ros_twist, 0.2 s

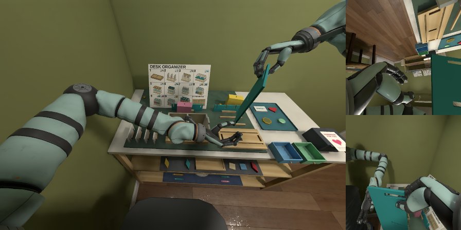R 470 -269 1232, -51 36 -78, 49 87 8, 0, tips 12 32 104, 17 45 105, 3 45 105. L 363 -205 1083, 32 -87 38, 51 50 70, 31, tips 13 -18 104, 18 -61 106, 3 -61 106. Base. Camera 120 1 1413, 68 3 -74, 4 -100 0

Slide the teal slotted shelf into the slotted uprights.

right_twist: {linear: {x: 0.000, y: 0.000, z: 0.000}, angular: {x: 0.00, y: 0.00, z: 0.00}}
right_gripper: {position: 0.000}
right_thumb: {thumb_x: 0.000, thumb_y: 0.000, thumb_z: 0.000}
right_index: {index_x: 0.000, index_y: 0.000, index_z: 0.000}
right_middle: {middle_x: 0.000, middle_y: 0.000, middle_z: 0.000}
left_twist: {linear: {x: 0.009, y: -0.007, z: -0.006}, angular: {x: -0.25, y: 0.20, z: 0.13}}
left_gripper: {position: 0.031}
left_thumb: {thumb_x: 0.000, thumb_y: 0.000, thumb_z: 0.000}
left_index: {index_x: 0.000, index_y: 0.000, index_z: 0.000}
left_middle: {middle_x: 0.000, middle_y: 0.000, middle_z: 0.000}
cmd_vel: {linear: {x: 0.000, y: 0.000}, angular: {z: 0.00}}
